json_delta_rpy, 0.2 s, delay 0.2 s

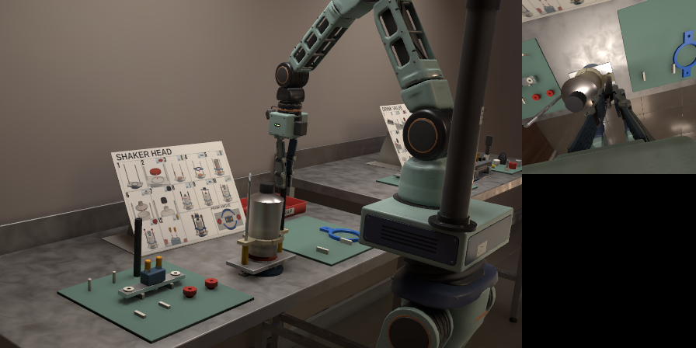R 477 -86 229, 0 0 -100, -1 -100 0, 17. Base. Camera -506 1276 619, 60 -77 -22, -78 -63 7

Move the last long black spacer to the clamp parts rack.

{"arm": {"position": {"x": -0.1, "y": 0.1, "z": 43.2}, "grip": 0.06}}
